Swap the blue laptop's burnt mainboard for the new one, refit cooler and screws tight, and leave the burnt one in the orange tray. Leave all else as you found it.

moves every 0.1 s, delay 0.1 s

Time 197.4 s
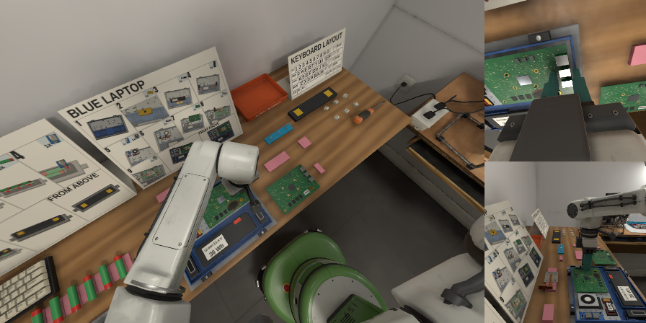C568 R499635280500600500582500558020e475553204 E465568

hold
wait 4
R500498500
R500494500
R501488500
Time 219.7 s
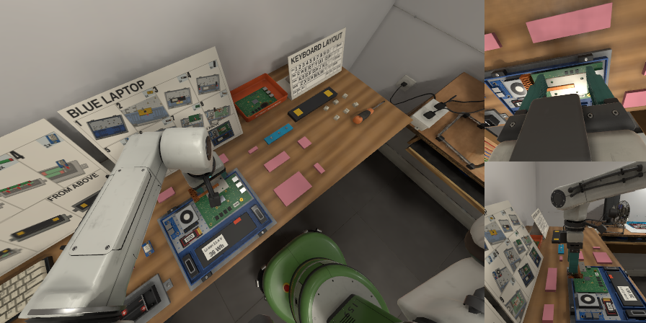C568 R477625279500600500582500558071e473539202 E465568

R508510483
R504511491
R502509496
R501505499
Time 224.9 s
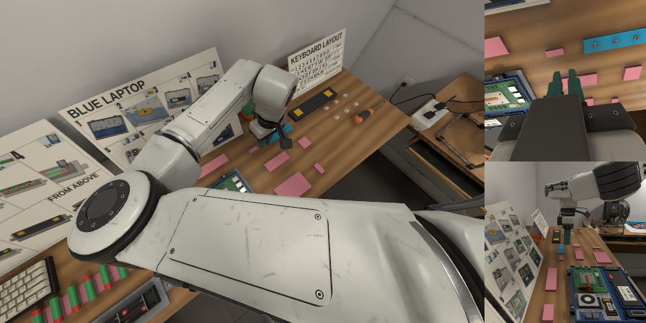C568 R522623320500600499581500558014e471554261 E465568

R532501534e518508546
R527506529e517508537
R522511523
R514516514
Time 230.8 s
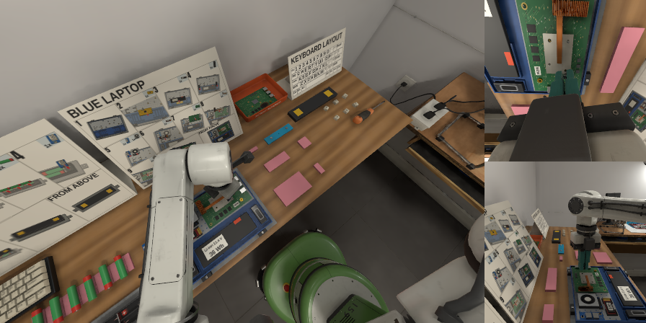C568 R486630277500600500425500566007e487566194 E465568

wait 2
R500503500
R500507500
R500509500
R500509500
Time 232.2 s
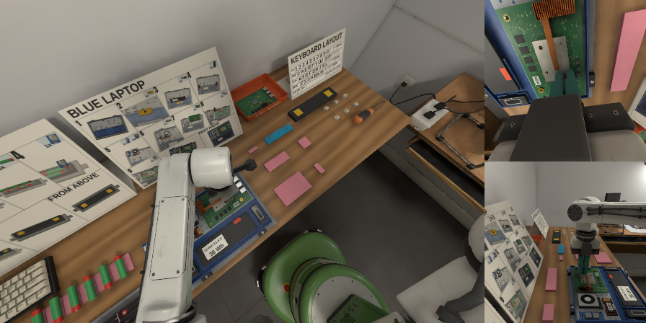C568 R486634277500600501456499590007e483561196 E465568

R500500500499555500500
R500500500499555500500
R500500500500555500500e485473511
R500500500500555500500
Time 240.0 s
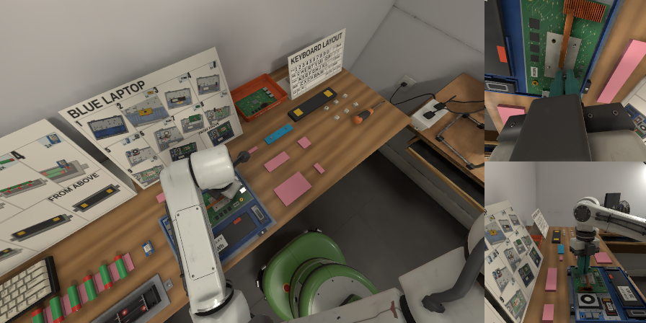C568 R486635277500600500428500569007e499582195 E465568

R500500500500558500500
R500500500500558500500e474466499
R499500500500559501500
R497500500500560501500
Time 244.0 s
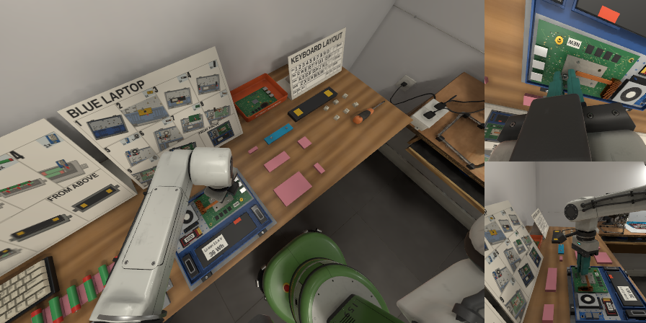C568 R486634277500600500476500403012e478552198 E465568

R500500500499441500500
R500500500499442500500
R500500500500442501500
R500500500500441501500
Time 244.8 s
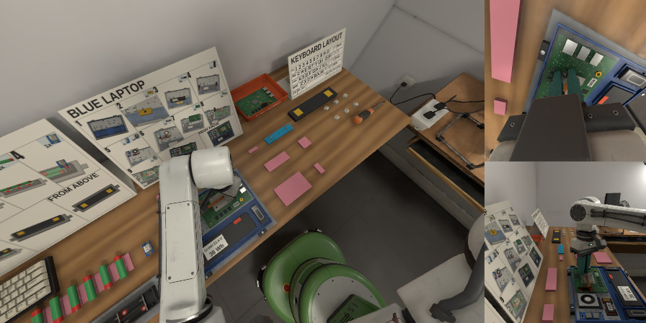C568 R486634277500600500599500486012e495577194 E465568

R500500500500441500500
R500500500500442500500
R500500500499442500500e514517507
R500500500499442500500e505506504
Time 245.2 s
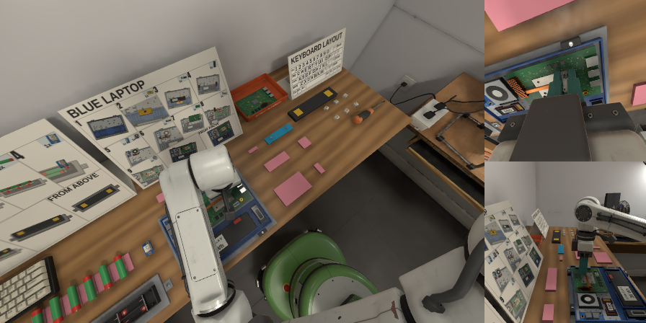C568 R486634277500600500576500565012e505589197 E465568

R500500500500442500500e501502502
R500500500500441500500e501501500
R500500500500441500500e499499500
R500499500500441500500e499498500
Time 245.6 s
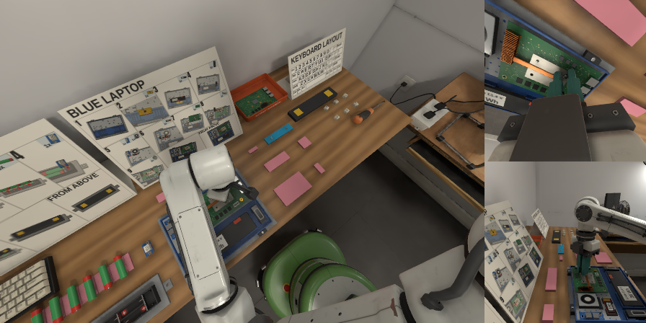C568 R486634277500600500503500600012e506590198 E465568

R500500500500442500500e499499499
R500500500500442500500e499499499
R500500500500441500500e499499499
R500500500500445500500e497497498
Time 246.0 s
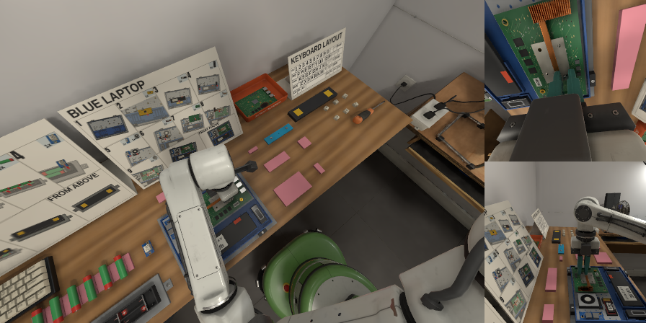C568 R486634277500600500428500569012e505589198 E465568

R500500500500465500500e497497498
R501500500500486500500
hold
hold
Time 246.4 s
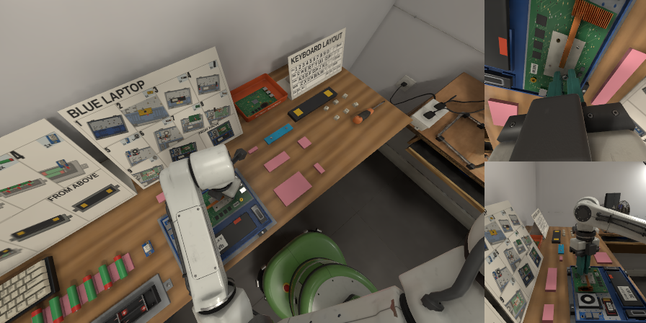C568 R486634277500600500410500544012e505589197 E465568

R500500500
R500500500500500500488
hold
hold
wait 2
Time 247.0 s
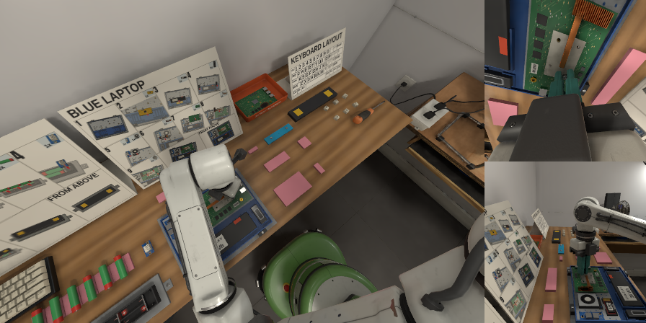C568 R486634277500600500410500543007e505589197 E465568

hold
R500500500500513500500
R500500500500535500500e481479493
R500500500500551500500
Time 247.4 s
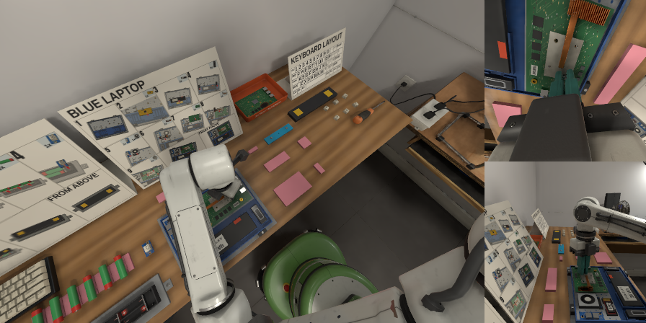C568 R486634277500600500421500562007e501585196 E465568

R500500500500557500500
R500500500500559500500e472466497
R500500500500559500500
R499500499500559501500
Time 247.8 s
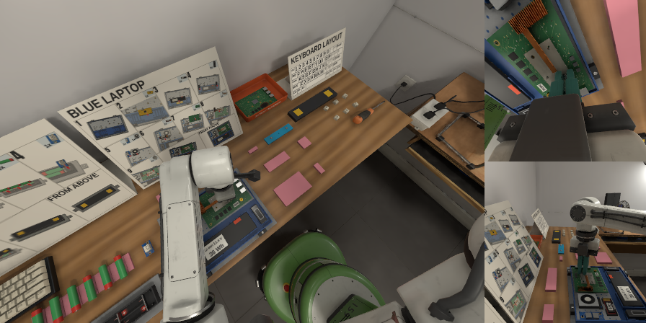C568 R487635277501600500491500600008e491572195 E465568

R497499500500560501500
R497499500500559501500e477466506
R497499501500559501500
R497499501501559501500
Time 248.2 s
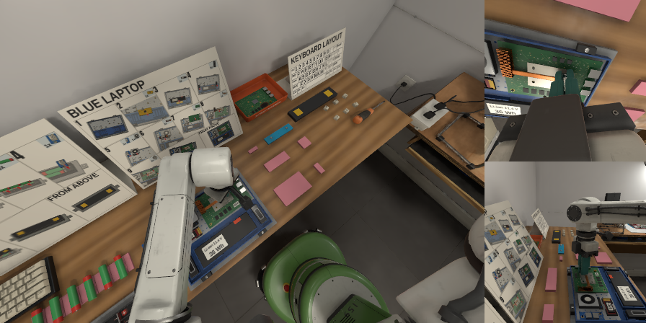C568 R487635277501600499569500572007e482559196 E465568

R498499502501558501500
R498499502501558501500e483469511
R498500502501560501500
R499500502501560500500
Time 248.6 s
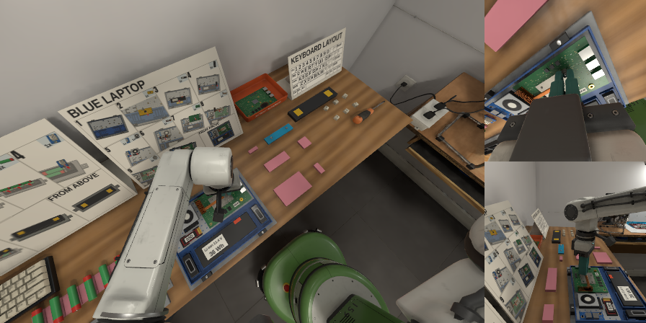C568 R486634277500600499600500498007e475547201 E465568

R500500502501559500500
R500500502501559500500e493485509
R501500502501559500500e496491504
R501500501501559500500e500499500
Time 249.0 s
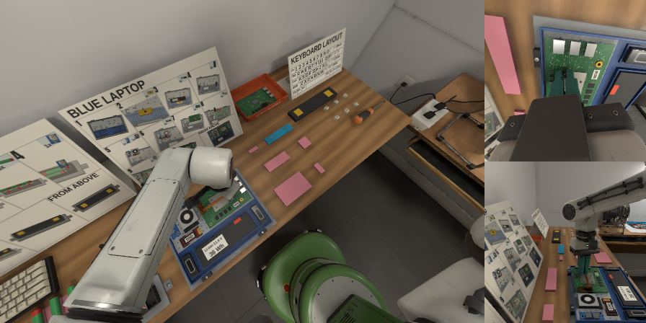C568 R486634277500600499565500424007e472539204 E465568

R501500501500559500500e502505497
R501500500500559500500e501502497
R499500500500559500500e501502498
R497500500500560500500e500500499
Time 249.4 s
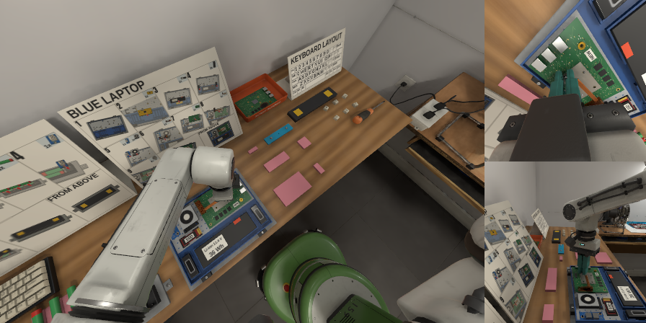C568 R487635277501600500487500401007e472540204 E465568

R497500500500559501500e499498500
R497500501501559501500e500500499
R497500502501558501500e499498501
R497500502501546501500e500500501
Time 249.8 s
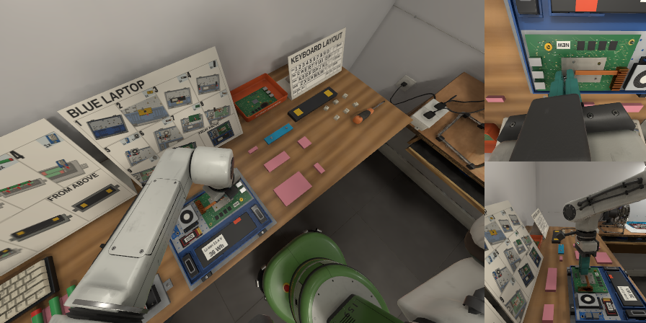C568 R487634277501600499418500443007e472540204 E465568

R498500502501524501500
hold
hold
R498500503502500500514
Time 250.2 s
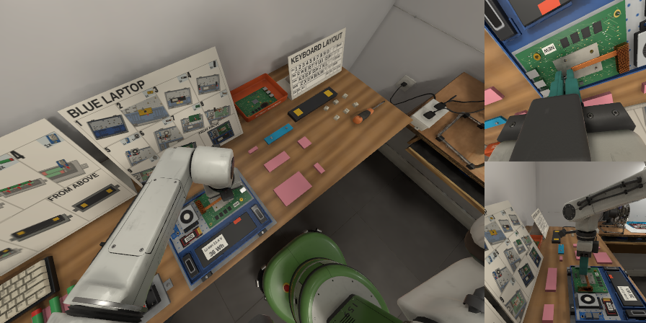C568 R487634277500600499408500462007e472540204 E465568

R498500503501500500505
hold
hold
R498500503502500501500
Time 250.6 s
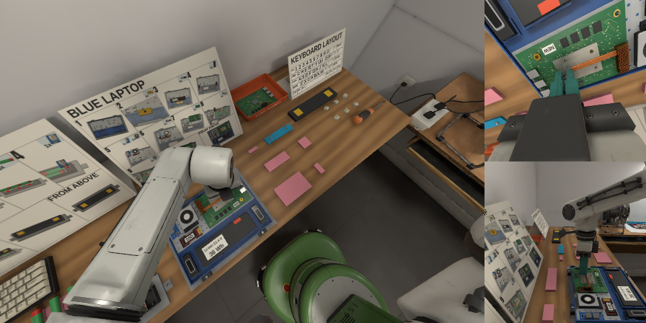C568 R486634277500600499407500462012e471540205 E465568

hold
R500500500501496500500
R500500500501478500500
R500499500500458500500
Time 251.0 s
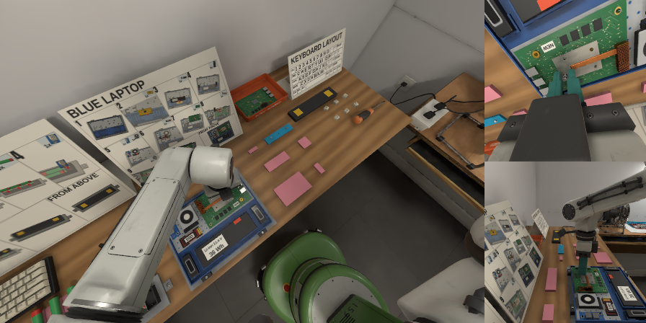C568 R486634277500600500412500452012e472541203 E465568

R501499500500447500500
R501500500500444500500
R501500500500444500500
R501499500500445500500e516529490
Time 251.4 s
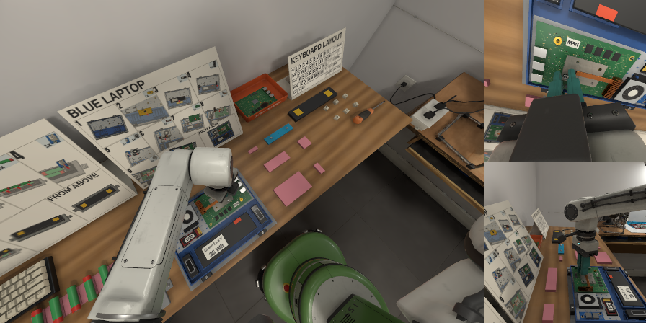C568 R486634277500600500471500404012e477551199 E465568

R501500500500445500500
R501500501500445500500
R500500501499445501500
R500500501499445500500
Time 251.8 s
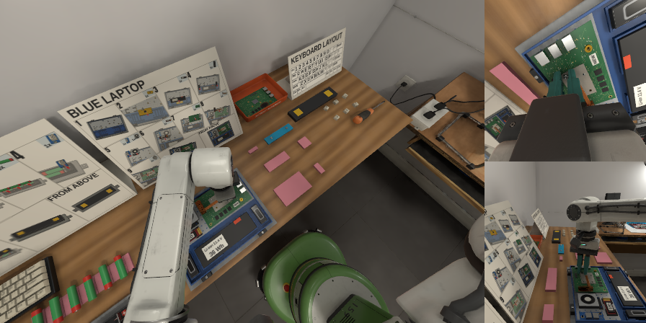C568 R487634277500600500548500412012e484563195 E465568

R500500501500445500500
R499500501500444500500
R499500501500445500500
R499500501500445500500
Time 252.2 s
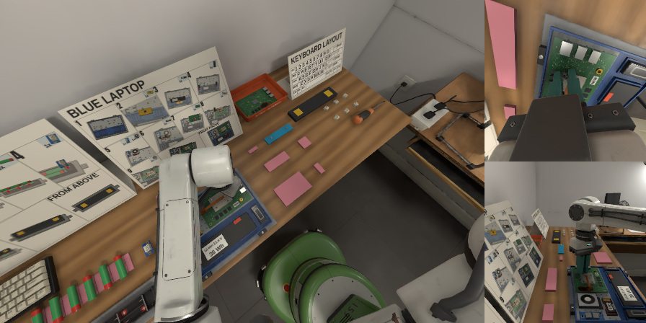C568 R486634278500600500596500472012e493575195 E465568

R499500501499445500500
R499499501499445500500e517522506
R498500500500445500500e509510503
R498500499500446501500e505505501
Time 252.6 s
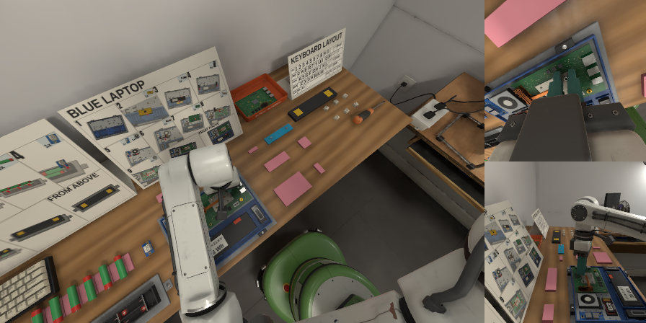C568 R486634278500600500587500548012e500584197 E465568

R498500499500451500500e502502500
R499500499500456500500e500500499
R499501499500461500500e501500499
R500502499500467500500e502501500
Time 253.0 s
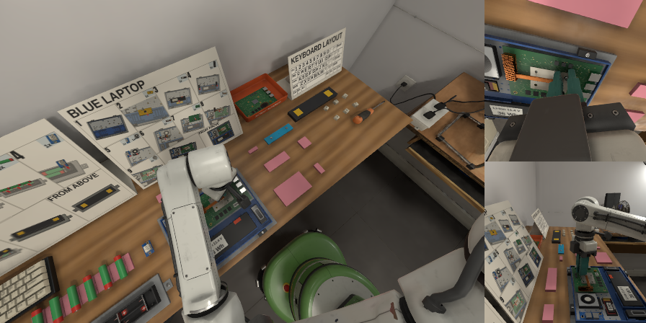C568 R485634278500600500540500591012e501585197 E465568

R500501499500480500500
hold
hold
hold
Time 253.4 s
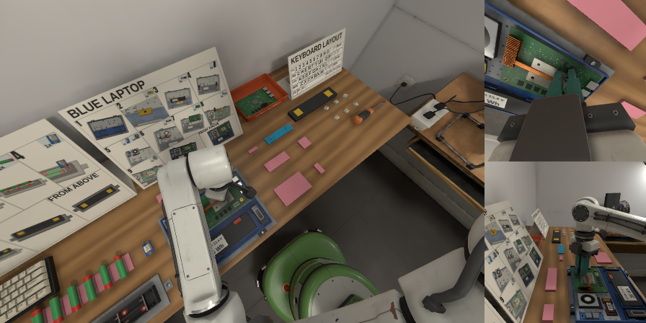C568 R485634278499600500523500597012e501585197 E465568

R501502500
hold
hold
R501501499500500500488
hold
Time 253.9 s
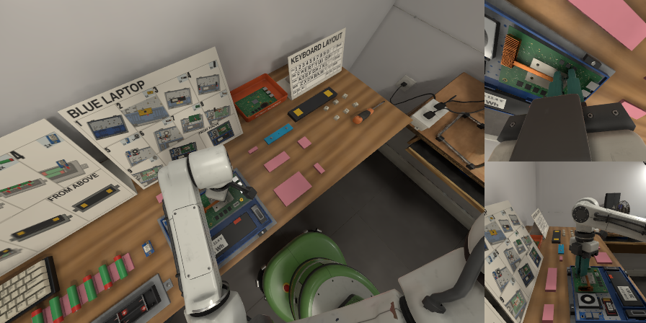C568 R485635278500600500524500597012e501585197 E465568

hold
hold
hold
hold
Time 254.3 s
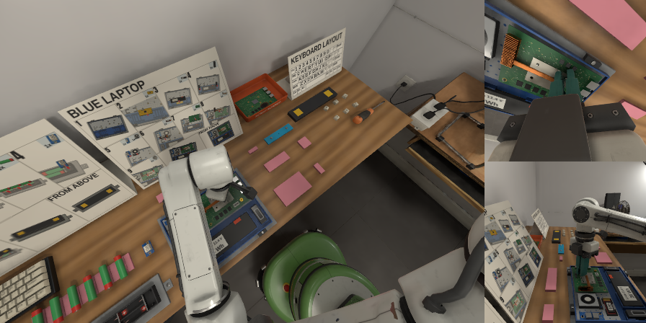C568 R485635278500600500523500597008e502585196 E465568

hold
hold
R500500500500510500500
R500500501500528500500
R501500501499543500500
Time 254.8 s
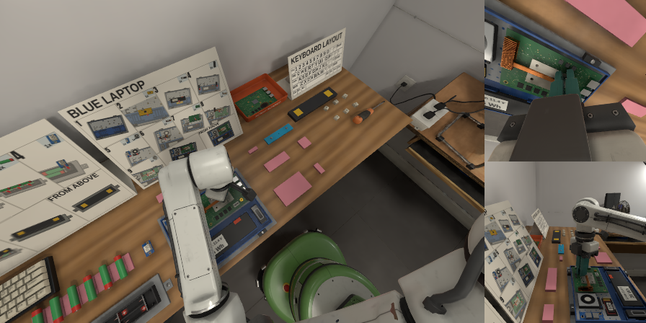C568 R485635278500600501540500592008e499583196 E465568

R501500501499548500500
R502500501500549500500e475470499
R502499501500549500500
R502499501500550500500
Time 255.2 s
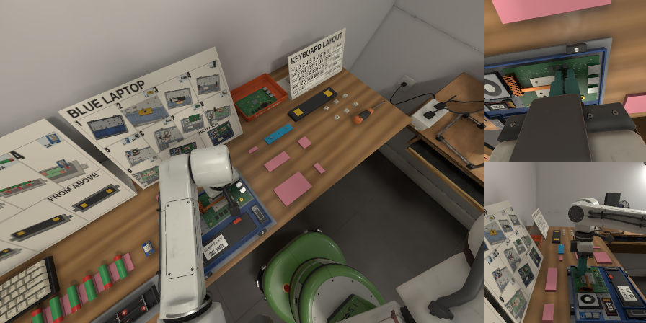C568 R486635278500600500589500546008e490571196 E465568

R502499500500550500500
R502499500500550500500
R502499499500550500500
R502499499499550501500
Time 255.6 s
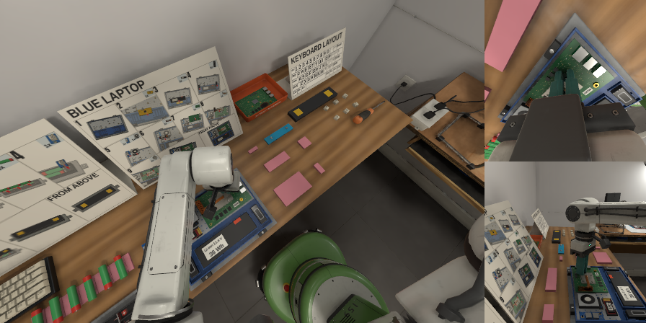C568 R487635278500600500597500477008e482561197 E465568

R502499499500551501500
R502499499500551500500
R502499498500551500500
R502499498500552500500
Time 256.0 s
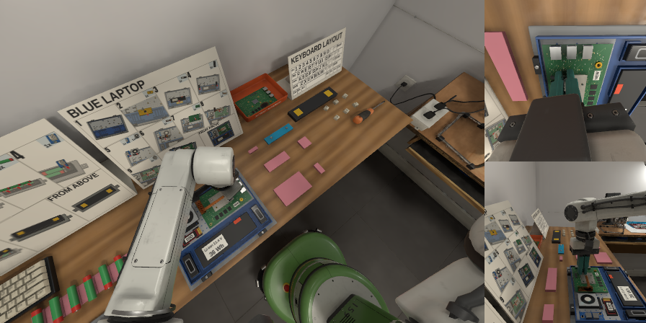C568 R487635278500600500558500418008e476550200 E465568

R501499498500552500500
R501499497500553500500
R500499497500553501500e492480508
R500499497500553501500e496488504
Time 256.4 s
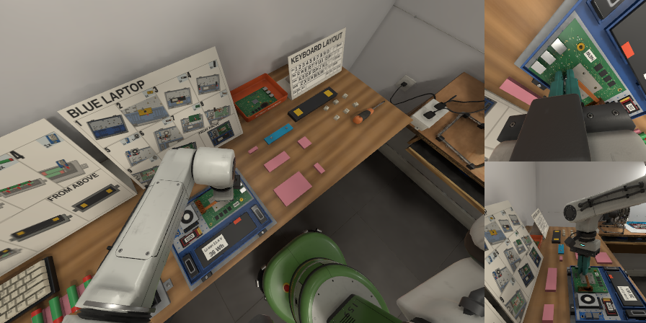C568 R488635277500600500486500401008e472541204 E465568

R500499498500553500500e500497498
R499499498499542500500e501501497
R500499499500522500500
R500499499500507500500
